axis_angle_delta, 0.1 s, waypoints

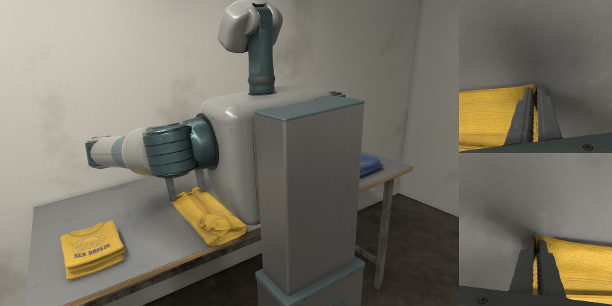R 656 -49 16, -15 0 -99, -99 0 15, 6. L 657 94 16, -15 0 -99, 99 0 -15, 7. Base. Camera -587 432 665, 84 -43 -34, -48 -87 -8

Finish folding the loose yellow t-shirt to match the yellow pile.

right position: -0.3 -0.1 -0.2; rotation: -0.49 0.87 -0.01 0.8; gripper: 0.7
left position: -0.2 0.0 -0.1; rotation: 0.32 0.71 -0.63 0.1; gripper: 0.8
base: 0.0 0.0 0.0
